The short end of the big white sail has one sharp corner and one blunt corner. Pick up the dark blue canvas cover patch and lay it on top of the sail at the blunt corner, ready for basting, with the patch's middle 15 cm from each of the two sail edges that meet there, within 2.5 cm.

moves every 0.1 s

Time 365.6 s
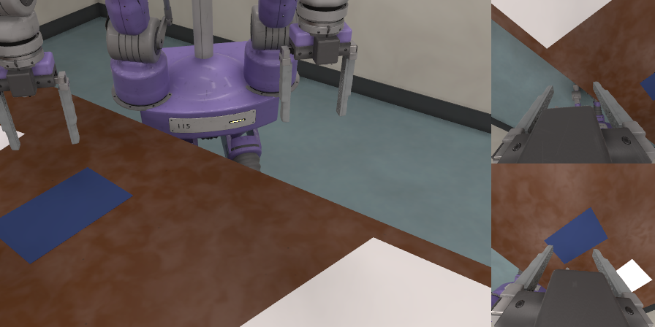C537 R420617422500600500402500482080e433552525 L527607425500600500402500483080e523558527

hold
R498500500 L492501502499502500500
R495500500500501500500 L481504504498504501500
R492500501500502500500 L468506506497507501500
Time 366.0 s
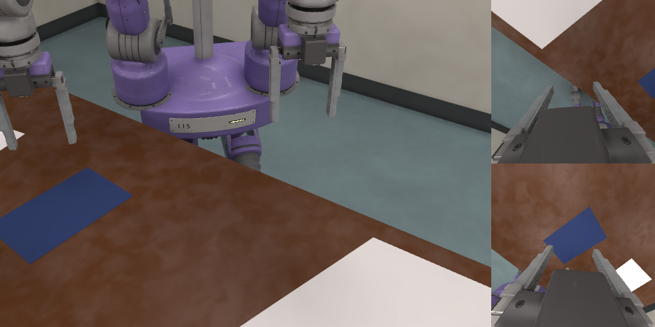C537 R419617422500600500401500484080e433552525 L521609426499600498401499487080e522557529

R489500502500503500500 L457508508496510501500
R487500502500503500500 L451509510495511501500
R486500502500503500500 L450510511494512501500
R487500501500502500500 L450510511495512502500
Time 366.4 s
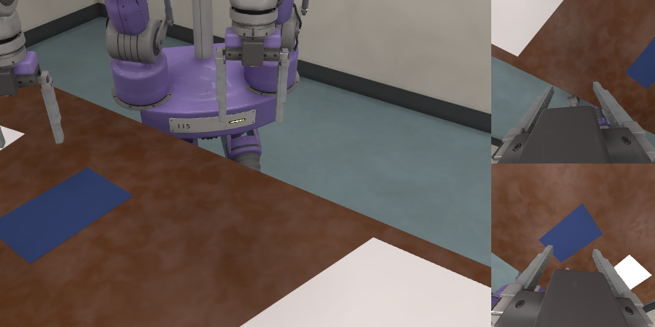C537 R413617423500600500401500488080e433552525 L499613431497599490400497505080e520552538

R487500501500502500500 L451511510495511502500
R487500502500503500500 L451512509495511502500
R487500503500503500500 L450512510495512502500
R487500502500503500500 L451513510495512502500
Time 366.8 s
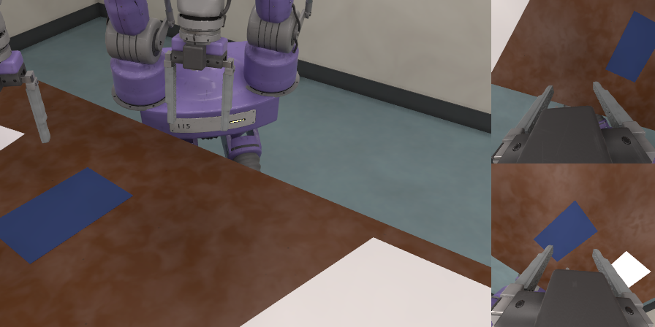C537 R407617424500600500400500492080e432552525 L477618436492598483403496523080e518551543

R487500502500503500500 L451514510495512502500
R487500502500503500500 L451515510495512502500
R487500503500503501500 L452516510495511502500
R487500503500503501500 L453518509495511502500
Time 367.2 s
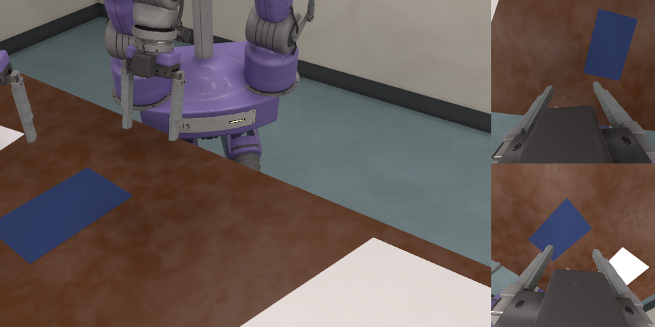C537 R402617425500600500400500497080e431552524 L456625440487596477408496540080e516550544

R487500503500503500500 L453520510495512502500
R487500503500503500500 L454523509495512501500
R487500503500503500500 L457526509495512501500
R488500503500502500500 L464528507495510502500
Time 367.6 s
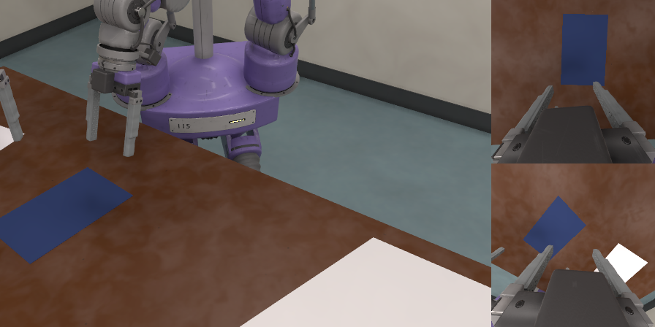C537 R396617426500600500400500501080e430552524 L436636444480594473417499556080e512552541

R491500503500502500500 L474528505496509502500
R493500502 L485523503498507501500
R494500501500501500500 L493518502499505501500
R496500501 L497512501499503501500
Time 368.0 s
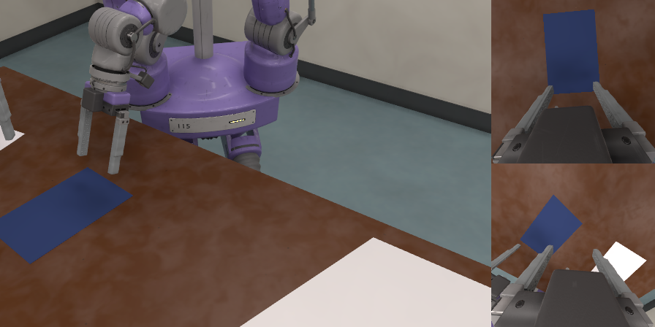C537 R393617427500600500400500503080e429552524 L430646446476593471423500563080e508553538

hold
hold
L500501500
L500508499
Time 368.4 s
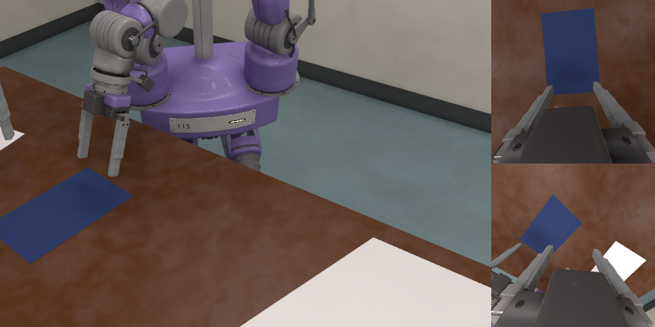C537 R393617427500600500400500503080e429552524 L430647446476593471423500564080e508553538

L499515498500501500500
L499519498
L499518499
L500514500
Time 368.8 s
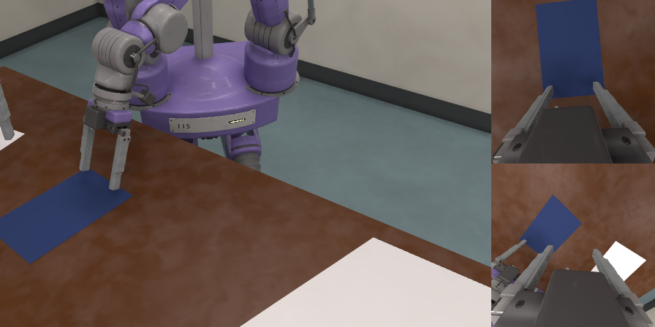C537 R393617427500600500400500503080e429552524 L430655445475593471424500565080e506555535

L500511500
L500508500
L500506500
hold
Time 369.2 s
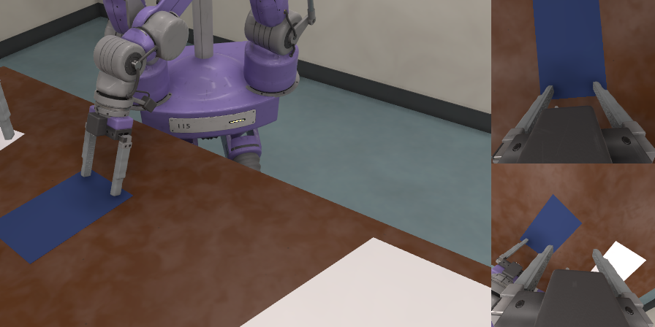C537 R393617427500600500400500503080e429552524 L430658445476593471424500564080e505556533

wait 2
L500502500500500500490
L500502500500500500490
L500502500501500500490
L500502500501500500490
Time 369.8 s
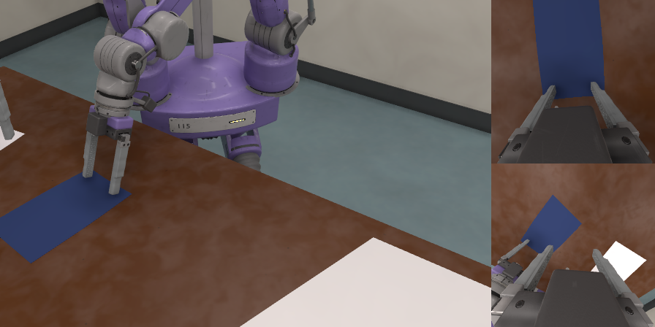C537 R393617427500600500400500503080e429552524 L430658445475593471424500565070e505556533

L500502500500500500490
L500502500500500500490
L500502500500500500490
L500502500500500500490
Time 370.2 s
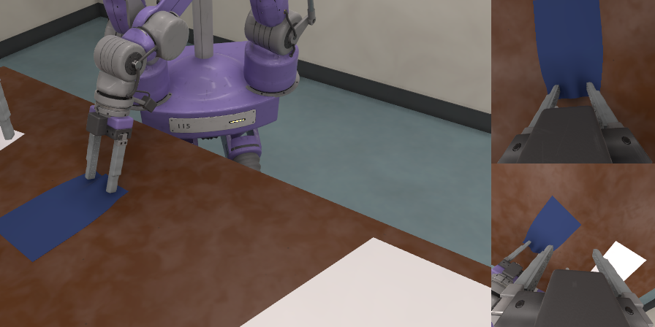C537 R393617427500600500400500503080e429552524 L430658445475593471424500565053e505556534

L500502500501500500490
L500502500501500500490
L500502499500500500490
L499502500500500500490
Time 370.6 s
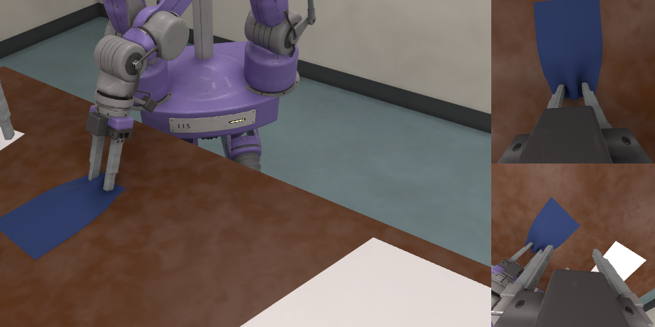C537 R393617427500600500400500503080e429552524 L430658445475593471424500565034e505556533

L499502500500500500490
L500502500500500500490
L500502500500500500490
L500502500501500500490
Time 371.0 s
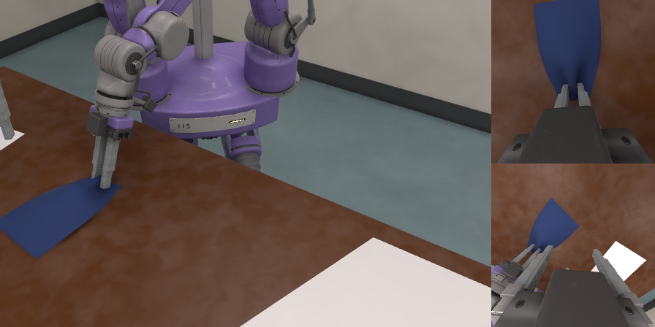C537 R393617427500600500400500503080e429552524 L430658445475592471424500565017e505556534

L500502500501500499492
hold
L500502500500500500500
hold
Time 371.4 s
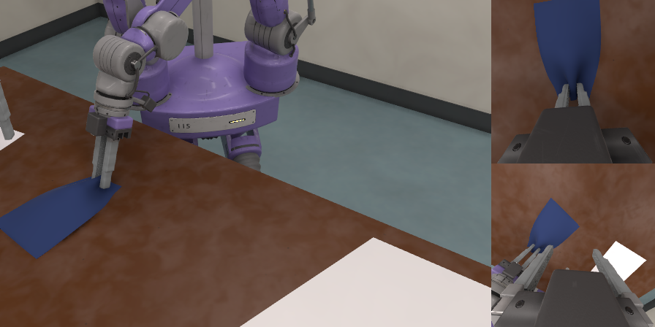C537 R393617427500600500400500503080e429552524 L430658445476593471424500565015e505556533

L500498499
L500491499
L500480500
L500468501500500500504
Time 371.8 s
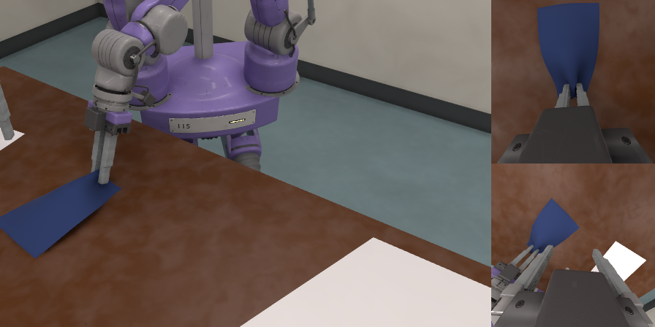C537 R393617427500600500400500503080e429552524 L430653445476593472424500565008e506555535

L500463500
L500465500
L500475500
L500489500
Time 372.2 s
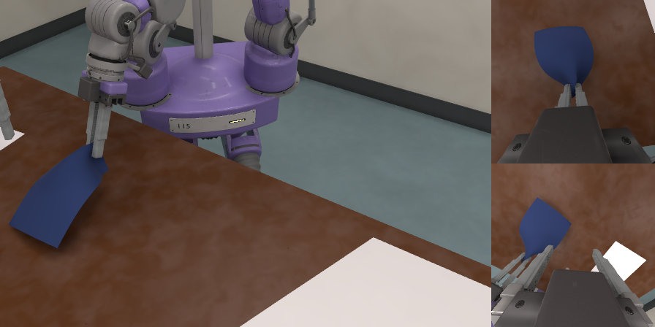C537 R393617427500600500400500503080e429552524 L430639445476593472424500564009e509553539

hold
hold
hold
hold
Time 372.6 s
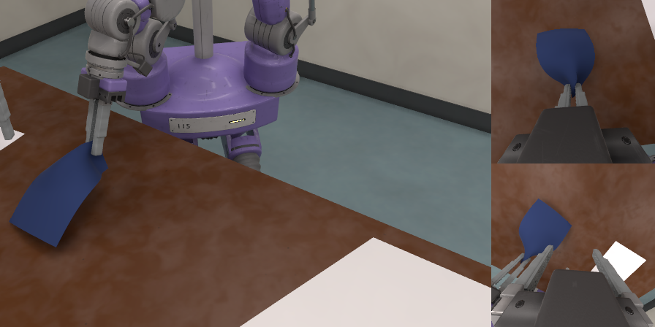C537 R393617427500600500400500503080e429552524 L430638445476593472424500564009e510553539

hold
hold
hold
hold
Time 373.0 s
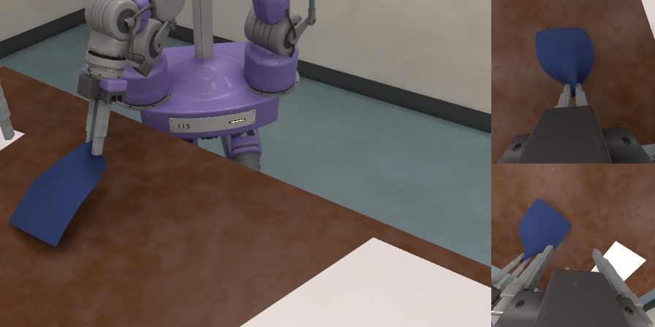C537 R393617427500600500400500503080e429552524 L430638445476593472424500564009e510553539

hold
hold
hold
hold
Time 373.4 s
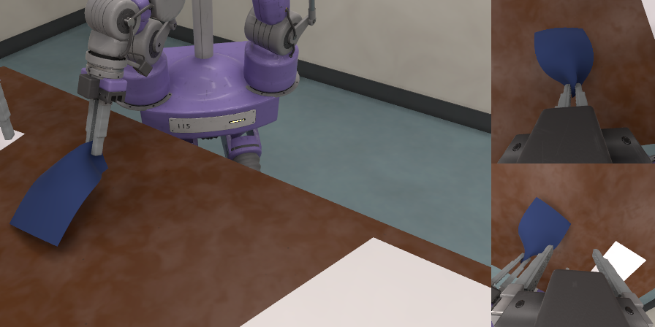C537 R393617427500600500400500503080e429552524 L430638445476593472424500564009e510553539

hold
hold
hold
hold
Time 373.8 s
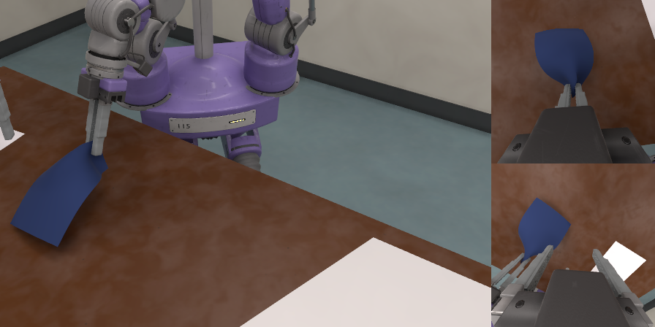C537 R393617427500600500400500503080e429552524 L430638445476593472424500564009e510553539

hold
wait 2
L509494495500498500491
L521489490500495500500
L534487484500492500500
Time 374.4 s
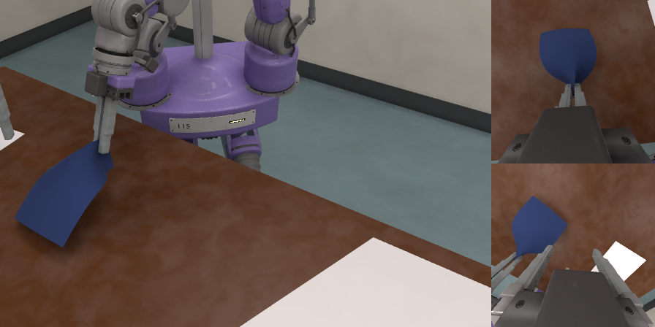C537 R393617427500600500400500503080e429552524 L436635442477593471420500560002e511552540

L542487480500491500500
L546489478499490500500
L547491477499489500500
L547493478500489500500
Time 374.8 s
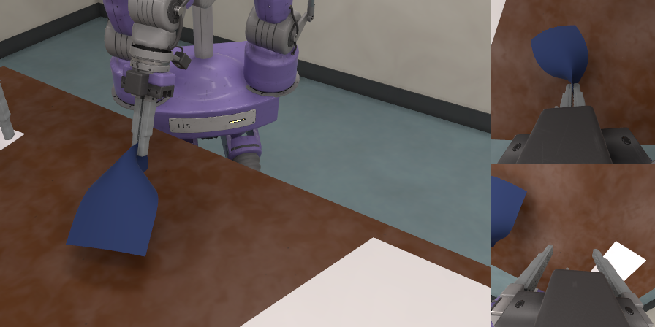C537 R393617427500600500400500503080e429552524 L456630432482593467412500547002e515551542

L546494477500489500500
L547496477500490499500
L547496477500490499500
L547497477500489500500
